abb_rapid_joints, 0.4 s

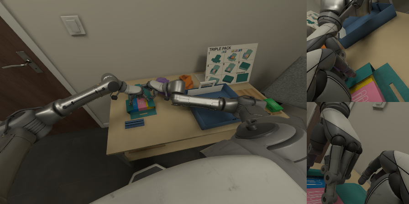R joints 24 58 -48 120 23 -23 45, 604 -159 72, 29 42 -86, 72 50 49, 43, tips 12 11 131, 16 92 133, 7 47 80, -11 43 72. L joints 62 29 -64 100 88 -54 -24, 556 -100 60, -7 -14 -99, 10 98 -15, 81, tips 8 20 129, 16 -107 136, 7 -47 80, -11 -43 71. Torso joints 675. Base. Camera 126 -29 588, 59 -23 -78, -36 -93 0
T_ROB_R: MoveAbsJ [24.3,58.3,-48.3,119.5,23.4,-23.0,44.6], vmax, fine, tool0;
T_ROB_R: g_MoveTo 42.6;
T_ROB_R: Set_thumb [12.3,10.5,130.7];
T_ROB_R: Set_index [15.9,92.1,132.8];
T_ROB_R: Set_middle [7.0,46.6,80.5];
T_ROB_R: Set_ring [-10.7,43.5,71.9];
T_ROB_L: MoveAbsJ [61.6,29.5,-63.5,99.8,88.1,-53.7,-24.1], vmax, fine, tool0;
T_ROB_L: g_MoveTo 80.8;
T_ROB_L: Set_thumb [7.6,19.8,128.7];
T_ROB_L: Set_index [16.2,-107.5,135.6];
T_ROB_L: Set_middle [6.8,-47.1,79.9];
T_ROB_L: Set_ring [-10.8,-43.3,71.3];
Set_torso [675.1];
Set_base [0.0,0.0,0.0];

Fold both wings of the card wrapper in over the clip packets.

T_ROB_R: MoveAbsJ [24.2,58.1,-48.3,119.4,23.3,-23.0,44.6], vmax, fine, tool0;
T_ROB_R: g_MoveTo 43.3;
T_ROB_R: Set_thumb [12.4,9.7,131.0];
T_ROB_R: Set_middle [6.9,46.5,80.5];
T_ROB_R: Set_ring [-10.9,43.5,72.2];
T_ROB_L: MoveAbsJ [65.0,27.4,-68.7,101.0,78.1,-56.2,-14.2], vmax, fine, tool0;
T_ROB_L: g_MoveTo 74.8;
T_ROB_L: Set_thumb [8.7,13.0,132.0];
T_ROB_L: Set_index [16.1,-111.9,133.7];
T_ROB_L: Set_middle [6.8,-47.1,80.0];
T_ROB_L: Set_ring [-10.8,-43.3,71.4];
